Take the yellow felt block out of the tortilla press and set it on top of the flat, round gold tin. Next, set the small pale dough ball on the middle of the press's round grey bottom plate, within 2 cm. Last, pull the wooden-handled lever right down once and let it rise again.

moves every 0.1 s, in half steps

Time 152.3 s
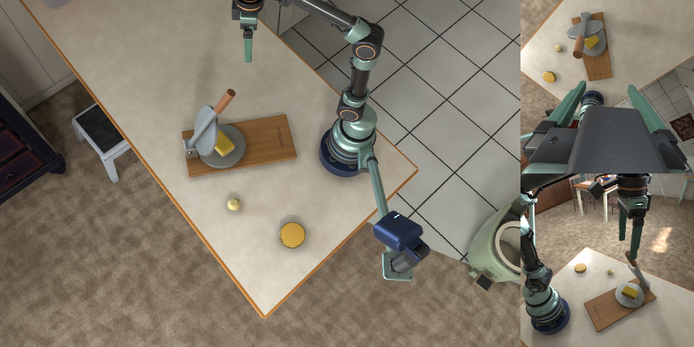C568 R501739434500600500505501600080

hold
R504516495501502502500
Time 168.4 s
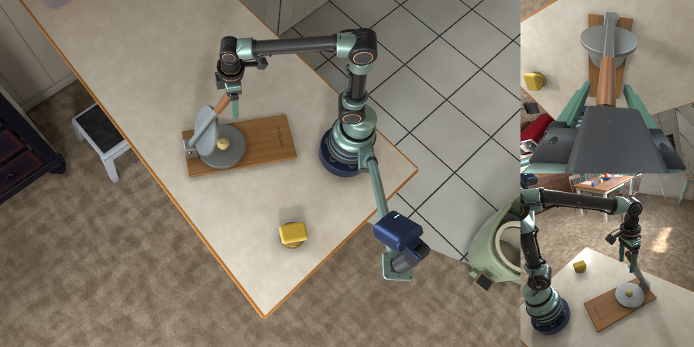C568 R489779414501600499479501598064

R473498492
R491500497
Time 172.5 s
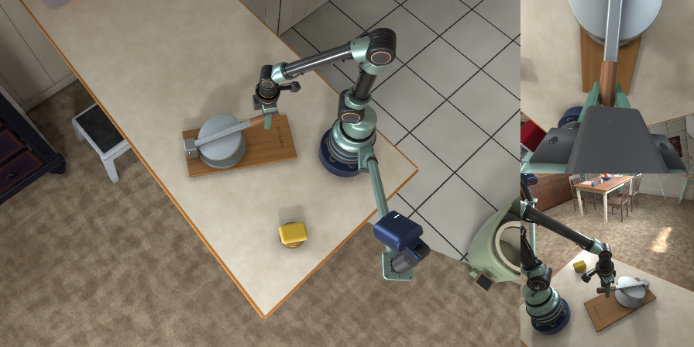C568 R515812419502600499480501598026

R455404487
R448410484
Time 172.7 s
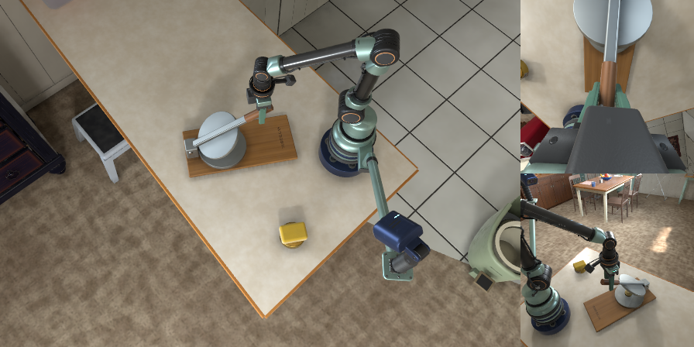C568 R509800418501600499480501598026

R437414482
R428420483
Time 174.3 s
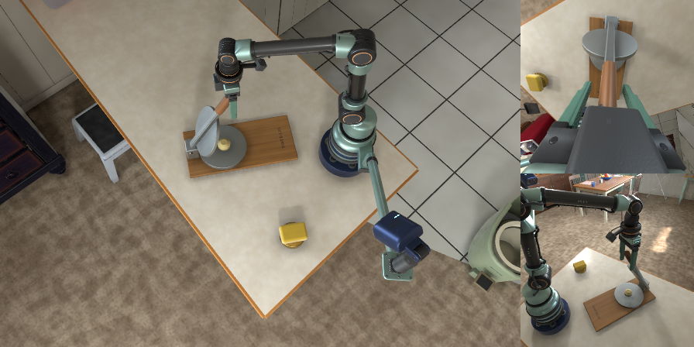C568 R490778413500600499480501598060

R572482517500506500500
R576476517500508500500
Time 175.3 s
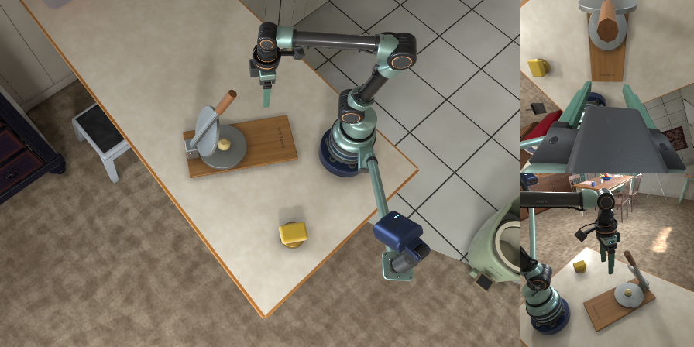C568 R512770418500600499488501599060

hold
hold
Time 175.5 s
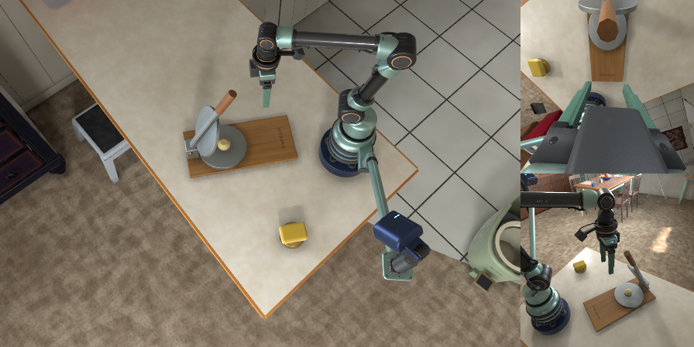C568 R512770418500600499488501599060

hold
hold
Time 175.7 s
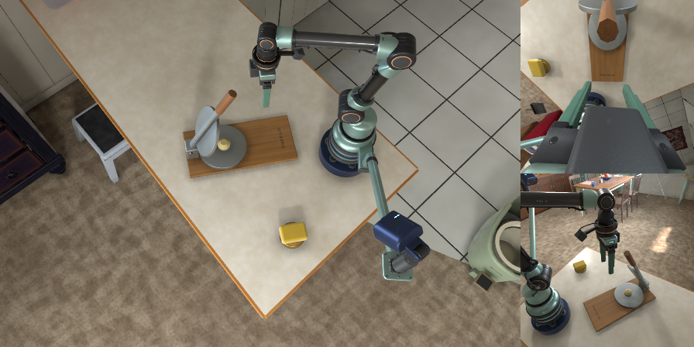C568 R512770418500600499488501599060

hold
hold
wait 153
done
